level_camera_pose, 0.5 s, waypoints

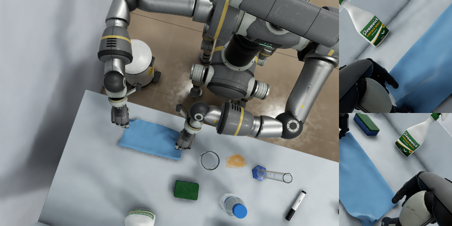R -164 974 141, 0 100 -5, 6 -5 -100, 16, tips 13 19 104, 13 59 105, 5 37 62, -9 34 56, -18 32 50. L 48 1039 57, -5 99 -11, 44 12 89, 22, tips 12 -15 105, 13 -63 106, 6 -37 62, -8 -34 56, -18 -33 50. Camera 1059, 0 99 17, 100 0 0
R459743285500600495506495400016t500500500i500500500m500500500r500500500l500500500 L512760264495599489544512589022t500500500i500500500m500500500r500500500l500500500

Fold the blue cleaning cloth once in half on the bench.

L512760265498600497544504590008t500491500i500512500
